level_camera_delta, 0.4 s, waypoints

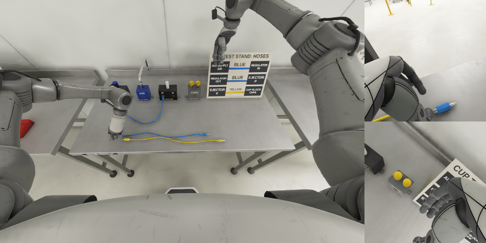R 188 340 600, 3 86 -51, -6 52 86, 43, tips 14 21 134, 25 80 135, 7 80 135, -11 81 131. L -389 617 339, -40 92 7, -3 -9 100, 15, tips 16 -29 122, 18 -73 124, 7 -47 80, -11 -44 71. Base. Camera 1506, 0 83 56, 100 0 0

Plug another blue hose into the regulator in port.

R499500500500500500500t500500500i500499500m500499500r500499500 L475543505501500499501t500501500i500500500m500500500r500500500 B500500500
